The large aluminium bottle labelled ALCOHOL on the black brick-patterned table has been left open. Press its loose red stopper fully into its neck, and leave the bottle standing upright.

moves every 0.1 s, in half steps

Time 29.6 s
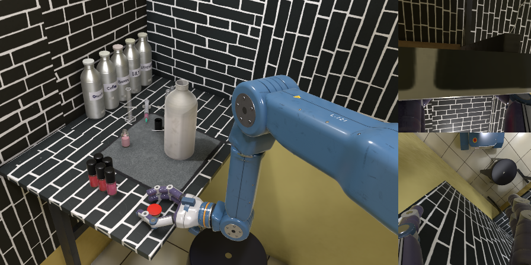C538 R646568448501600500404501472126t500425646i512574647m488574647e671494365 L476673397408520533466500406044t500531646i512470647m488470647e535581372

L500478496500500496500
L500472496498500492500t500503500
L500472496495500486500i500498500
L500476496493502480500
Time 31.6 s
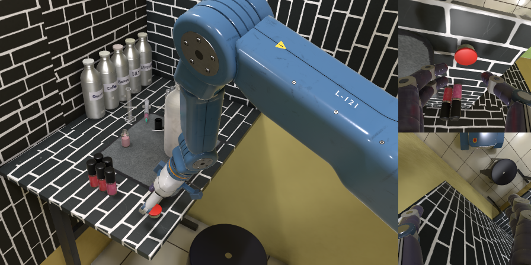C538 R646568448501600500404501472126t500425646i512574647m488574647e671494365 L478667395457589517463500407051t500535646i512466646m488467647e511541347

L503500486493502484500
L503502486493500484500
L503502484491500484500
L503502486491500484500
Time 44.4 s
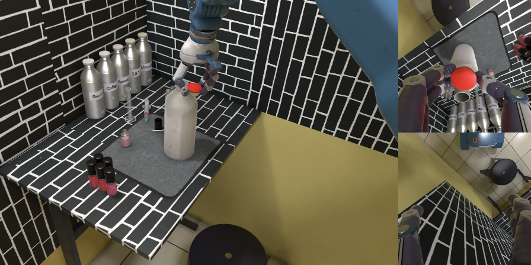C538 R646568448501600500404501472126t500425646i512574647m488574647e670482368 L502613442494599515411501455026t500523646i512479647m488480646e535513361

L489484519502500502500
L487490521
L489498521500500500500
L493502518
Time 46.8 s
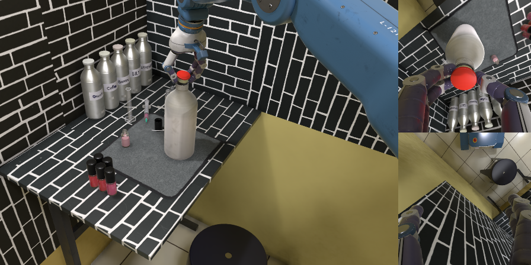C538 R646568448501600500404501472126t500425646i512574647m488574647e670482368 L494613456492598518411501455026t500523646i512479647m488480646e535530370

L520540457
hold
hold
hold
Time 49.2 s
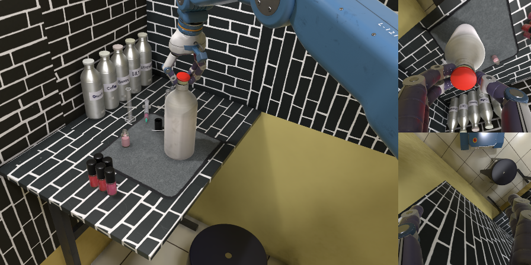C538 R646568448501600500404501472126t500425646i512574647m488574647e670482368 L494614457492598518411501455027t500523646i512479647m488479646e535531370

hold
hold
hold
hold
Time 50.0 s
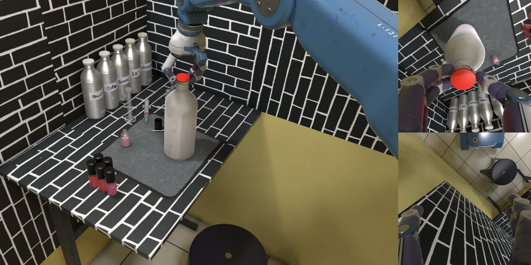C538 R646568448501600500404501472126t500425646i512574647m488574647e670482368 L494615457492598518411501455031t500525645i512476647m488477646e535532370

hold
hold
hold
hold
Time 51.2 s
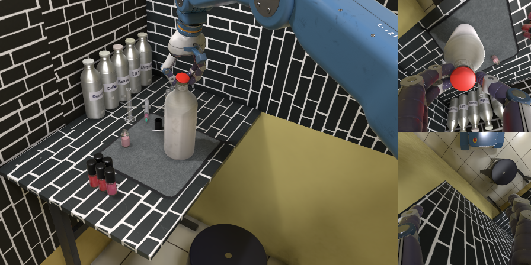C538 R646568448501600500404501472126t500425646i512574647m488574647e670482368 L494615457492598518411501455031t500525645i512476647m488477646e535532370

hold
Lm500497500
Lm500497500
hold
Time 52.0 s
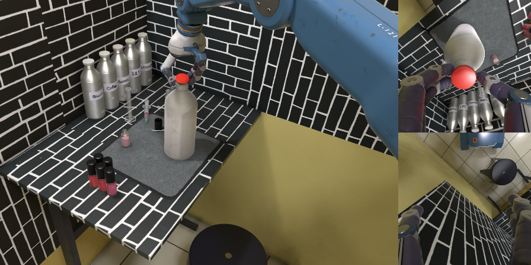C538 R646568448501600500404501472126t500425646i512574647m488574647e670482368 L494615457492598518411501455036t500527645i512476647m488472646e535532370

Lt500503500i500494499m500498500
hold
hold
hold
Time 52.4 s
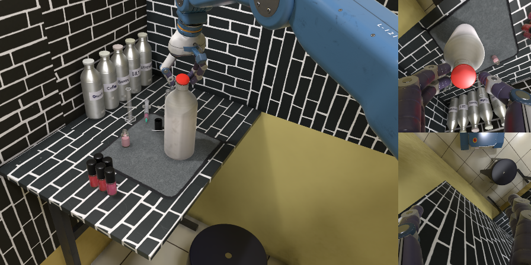C538 R646568448501600500404501472126t500425646i512574647m488574647e670482368 L494615457492598518411501455042t500530645i512471646m488471647e535532370

hold
L522530457
L522524457
L522516455
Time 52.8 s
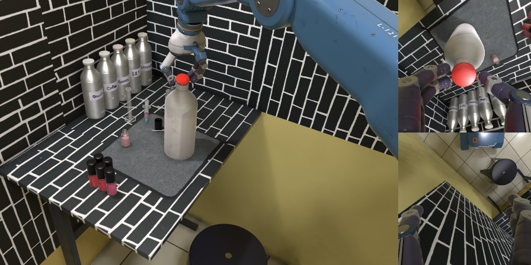C538 R646568448501600500404501472126t500425646i512574647m488574647e670482368 L494614457492598519411501455043t500530645i512470646m488470647e535532370

L522510455
L522506455488500495500
L522510457
L522518457
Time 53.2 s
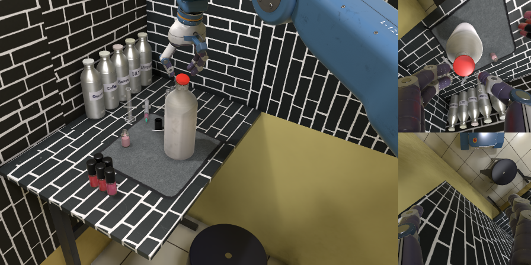C538 R646568448501600500404501472126t500425646i512574647m488574647e670482368 L494608457492598518411501455043t500530645i512470646m488470647e535530370

L524528455
hold
hold
hold
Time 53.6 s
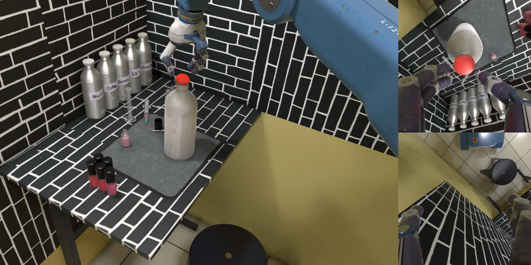C538 R646568448501600500404501472126t500425646i512574647m488574647e670482368 L494608457492598518411501455043t500530645i512470646m488470647e535530369

L522534455492492494500t500496500i500504500m500505500
L520532457494482494500
L518530459496478492500t500496500i500504500m500505500
L518530459496480492500t500496500i500504500m500505500
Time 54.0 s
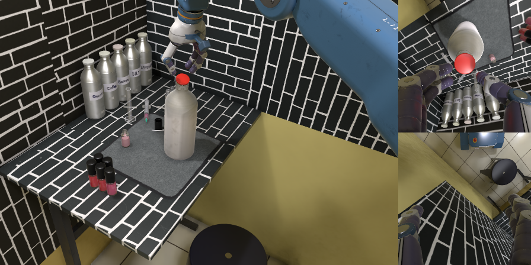C538 R646568448501600500404501472126t500425646i512574647m488574647e670482368 L493607457492598520417504445035t500526645i512474646m488475646e535528369

L518530459496480492500t500496500i500504500m500505500
L518528459496480494500t500496500i500504500m500505500
L518528461496480494500t500496500i500504500m500505500
L518528463496480494500t500496500i500504500m500505500
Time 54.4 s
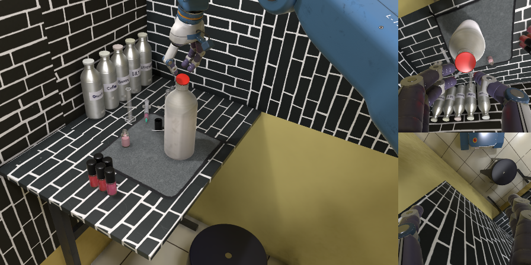C538 R646568448501600500404501472126t500425646i512574647m488574647e670482368 L493607457490597522425508434025t500522645i512478646m488481647e535526368

L516530463496478492500t500496500i500504500m500505500
L514528465498478494500t500496500i500504500m500505500
L514526465498480494500t500496500i500504500m500505500
L515526467498480494500t500496500i500504500m500505500
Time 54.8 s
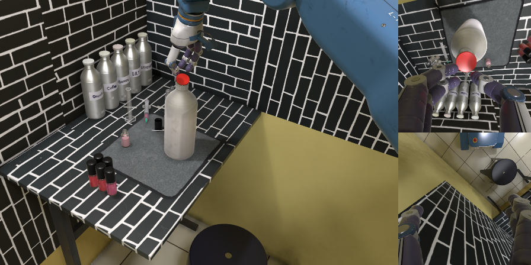C538 R646568448501600500404501472126t500425646i512574647m488574647e670482368 L493607457489596525436512424015t500517645i512483646m488486647e535524367

L515526469498480494500t500496500i500504500m500505500
L515528469498480494500t500496500i500504500m500505500
L513526471498480494500t500496500i500504500m500505500
L513524471498480494500t500496500i500499500m500505500
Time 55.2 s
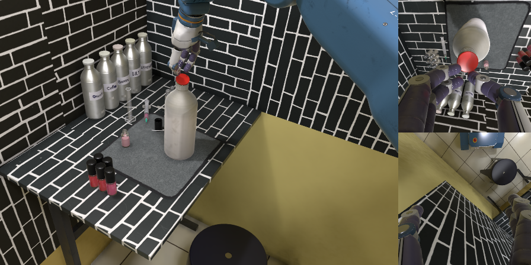C538 R646568448501600500404501472126t500425646i512574647m488574647e670482368 L492607457487596526448516416006t500512645i512487646m488492647e535523367

Lt500496500m500505500
L515522469494494496500t500496500
Lt500496501
Lt500496501
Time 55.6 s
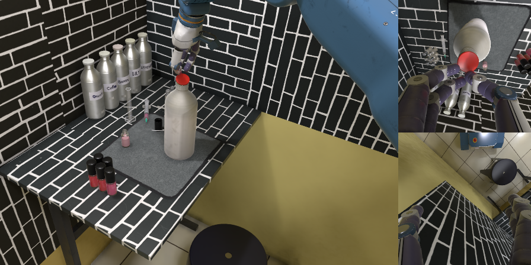C538 R646568448501600500404501472126t500425646i512574647m488574647e670482368 L492607457487596526452517414001t500508646i512485646m488496647e535523367

Lt500501500i500509499
hold
Lt500502499
hold
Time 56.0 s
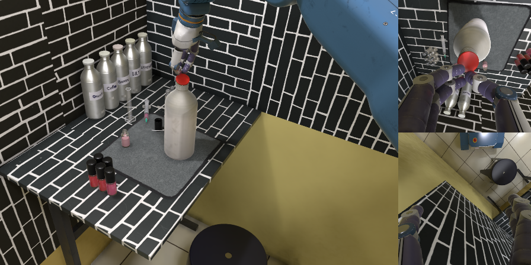C538 R646568448501600500404501472126t500425646i512574647m488574647e670482368 L492607457487596526452517414000t500509645i512493645m488496647e535523367

hold
hold
hold
hold
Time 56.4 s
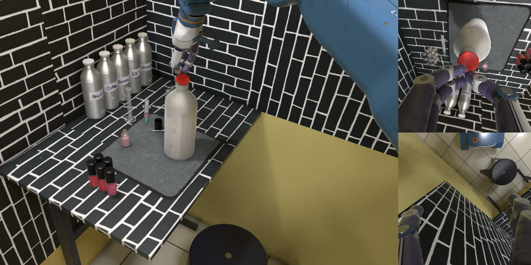C538 R646568448501600500404501472126t500425646i512574647m488574647e670482368 L492607457487596526452517414000t500509645i512494645m488496647e535523367

hold
hold
L513528471
L513534473
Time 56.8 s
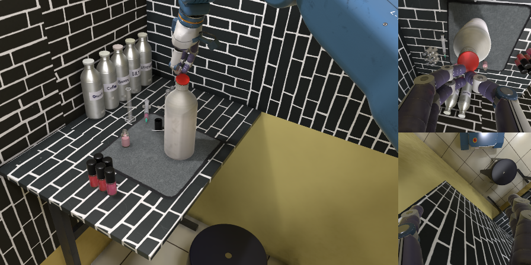C538 R646568448501600500404501472126t500425646i512574647m488574647e670482368 L492608457487596526452517414000t500509645i512494645m488496647e535523367

L515536471
L515534471
L515530469
L515530469
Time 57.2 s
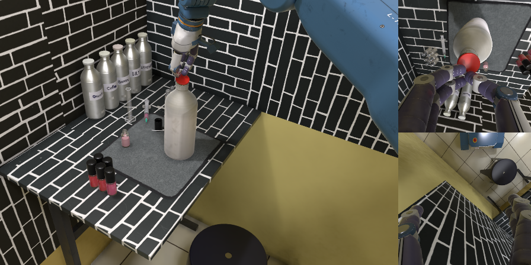C538 R646568448501600500404501472126t500425646i512574647m488574647e670482368 L492610458487596526452517414000t500509645i512494645m488496647e535525367

hold
L515530469i500500501
L515532469
L515536469
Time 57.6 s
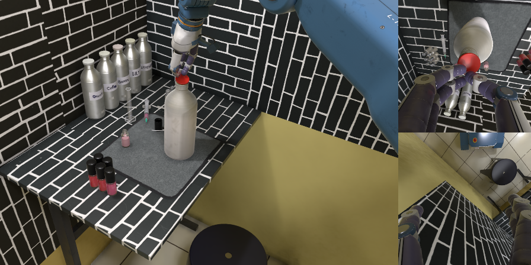C538 R646568448501600500404501472126t500425646i512574647m488574647e670482368 L492610458487595527452518414000t500509645i512494645m488496647e535526368

L517536467490500496500
L517538467i500498501
Li500498502
Li500497502
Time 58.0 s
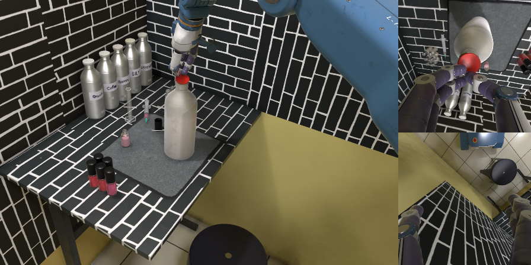C538 R646568448501600500404501472126t500425646i512574647m488574647e670482369 L492610459486595527452517414000t500509645i512495645m488496647e535527368

Li500496502
hold
Li500498500
L516536463
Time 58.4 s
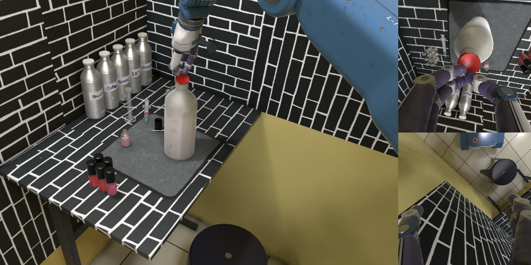C538 R646568448501600500404501472126t500425646i512574647m488574647e670482369 L492610459487595527452517414000t500509645i512494645m488496647e535527368

L518534461492500496500i500497500
L518530461i500497501
L516526463i500497502
L515522467
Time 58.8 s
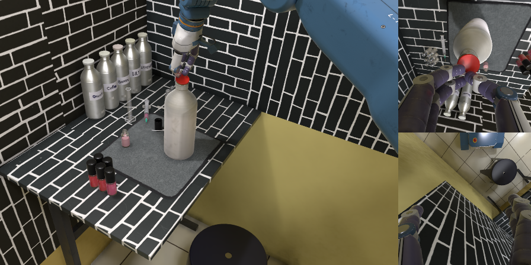C538 R646568448501600500404501472126t500425646i512574647m488574647e670482369 L492610458487595527452517414000t500509645i512493645m488496647e535525368

L515520469i500502500
L515522469
L515526469
Li500501500
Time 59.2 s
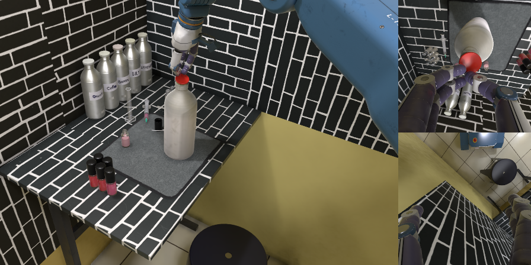C538 R646568448501600500404501472126t500425646i512574647m488574647e670482368 L492609459487595527452517414000t500509645i512494645m488496647e535526368

hold
hold
hold
hold
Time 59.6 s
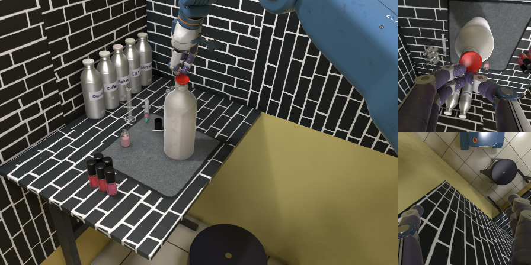C538 R646568448501600500404501472126t500425646i512574647m488574647e670482368 L492609459486595527452517414000t500509645i512494646m488496647e535526368

L516528465490500494500
hold
hold
L518530463
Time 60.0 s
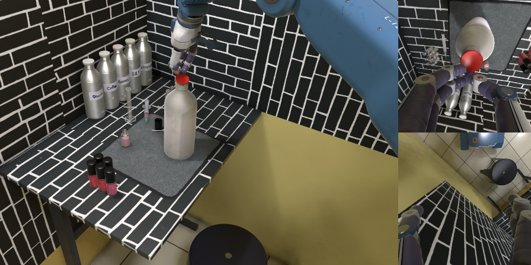C538 R646568448501600500404501472126t500425646i512574647m488574647e670482368 L491609459487596526452517414000t500509645i512494646m488496647e535527368

hold
hold
L518534459492500496500
L518536459
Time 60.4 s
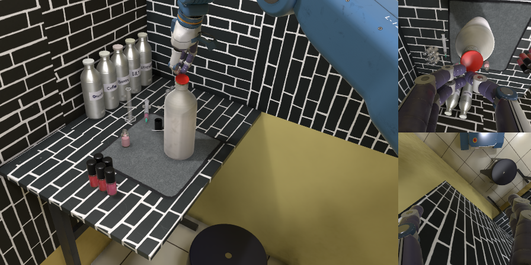C538 R646568448501600500404501472126t500425646i512574647m488574647e670482368 L491609459487596526452517414000t500509645i512494646m488496647e535527368

L518536459
L518536461
L516536463
L516538463i500499499
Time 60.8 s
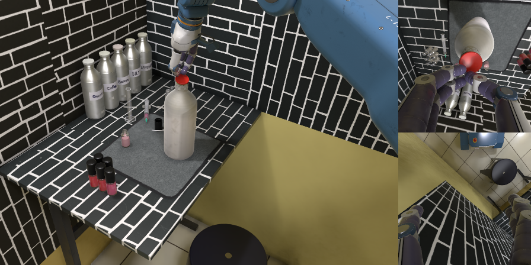C538 R646568448501600500404501472126t500425646i512574647m488574647e670482368 L491609459487595527452518414000t500509645i512494645m488496647e535526368

L516542463
L516544463
L516544465i500499501
L518546465i500499502
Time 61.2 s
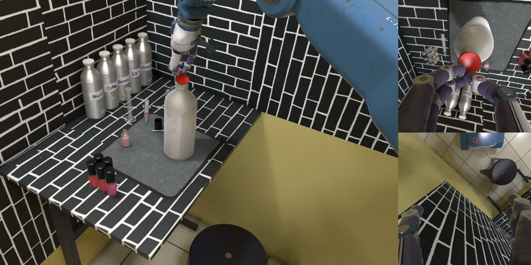C538 R646568447501600500404501472126t500425646i512574647m488574647e670482369 L491610459487595527452518414000t500507644i512494644m488496647e535527368

Li500500503
hold
hold
hold
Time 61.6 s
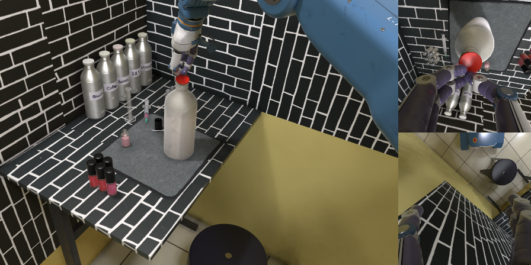C538 R646568447501600500404501472126t500425646i512574647m488574647e670482369 L492610459487595527452518414000t500508645i512496645m488496647e535527368

L514548461
hold
L516552461
L516554463i500497500
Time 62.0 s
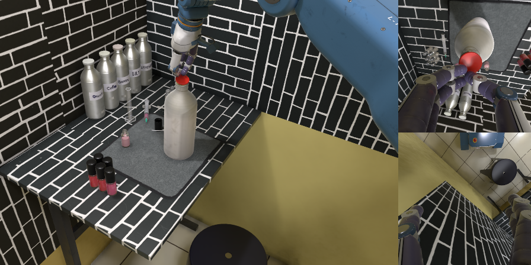C538 R646568447501600500404501472126t500425646i512574647m488574647e670482369 L492610459487595527452518414000t500508645i512495645m488496647e535527368

L516556463i500495500
R496500500 L516558463i500494500
L516560463i500495501
L516560465i500498503
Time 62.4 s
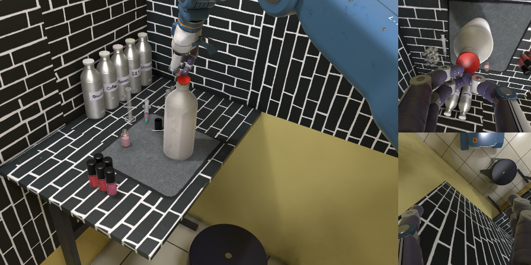C538 R646568447501600500404501472126t500425646i512574647m488574647e670482369 L492610458487595528452518414000t500505643i512491644m488495647e535527368

L514562463i500503502
L514564463
hold
Li500501502
